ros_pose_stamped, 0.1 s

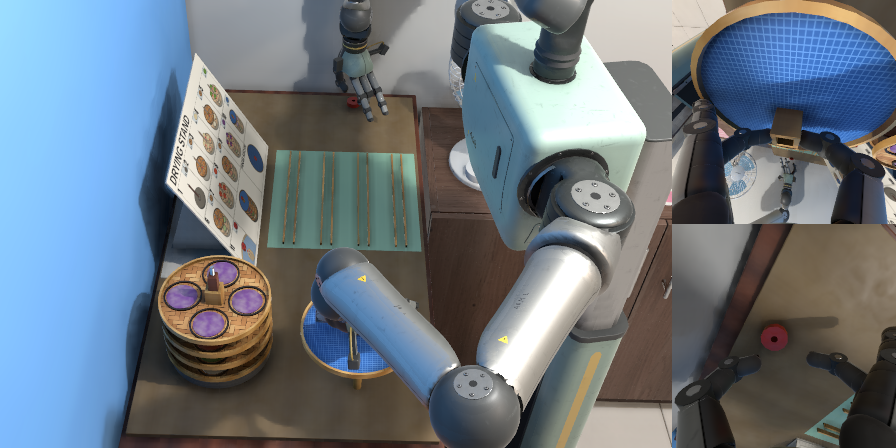R 203 -713 49, 0 1 -100, -44 90 1, 47, tips 0 -33 129, 23 102 129, 0 31 131, -23 103 129. L 341 102 202, -27 -44 -85, 95 -26 -16, 25, tips 0 24 129, 23 -85 142, 0 -19 130, -23 -88 141. Camera 559 983 1332, -13 -69 -71, -99 16 2
right_pose: {position: {x: 0.2034, y: -0.7129, z: 0.0494}, orientation: {x: 0.224, y: -0.974, z: -0.003, w: 0.000}}
right_gripper: {position: 0.0467}
right_thumb: {thumb_x: 0.0000, thumb_y: -0.0331, thumb_z: 0.1292}
right_index: {index_x: 0.0230, index_y: 0.1023, index_z: 0.1292}
right_middle: {middle_x: 0.0000, middle_y: 0.0313, middle_z: 0.1309}
right_ring: {ring_x: -0.0230, ring_y: 0.1026, ring_z: 0.1289}
left_pose: {position: {x: 0.3412, y: 0.1022, z: 0.2017}, orientation: {x: 0.753, y: 0.600, z: -0.254, w: 0.093}}
left_gripper: {position: 0.0253}
left_thumb: {thumb_x: 0.0000, thumb_y: 0.0241, thumb_z: 0.1286}
left_index: {index_x: 0.0230, index_y: -0.0851, index_z: 0.1424}
left_middle: {middle_x: 0.0000, middle_y: -0.0190, middle_z: 0.1304}
left_ring: {ring_x: -0.0230, ring_y: -0.0877, ring_z: 0.1409}

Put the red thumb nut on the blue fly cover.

right_pose: {position: {x: 0.1953, y: -0.7265, z: 0.0422}, orientation: {x: 0.235, y: -0.972, z: -0.001, w: 0.002}}
right_gripper: {position: 0.0475}
right_thumb: {thumb_x: 0.0000, thumb_y: -0.0332, thumb_z: 0.1291}
right_index: {index_x: 0.0230, index_y: 0.1025, index_z: 0.1293}
right_middle: {middle_x: 0.0000, middle_y: 0.0314, middle_z: 0.1302}
right_ring: {ring_x: -0.0230, ring_y: 0.1030, ring_z: 0.1286}
left_pose: {position: {x: 0.3567, y: 0.0934, z: 0.2170}, orientation: {x: 0.715, y: 0.644, z: -0.249, w: 0.109}}
left_gripper: {position: 0.0107}
left_thumb: {thumb_x: 0.0000, thumb_y: 0.0210, thumb_z: 0.1272}
left_index: {index_x: 0.0230, index_y: -0.0903, index_z: 0.1385}
left_middle: {middle_x: 0.0000, middle_y: -0.0140, middle_z: 0.1286}
left_ring: {ring_x: -0.0230, ring_y: -0.0917, ring_z: 0.1379}
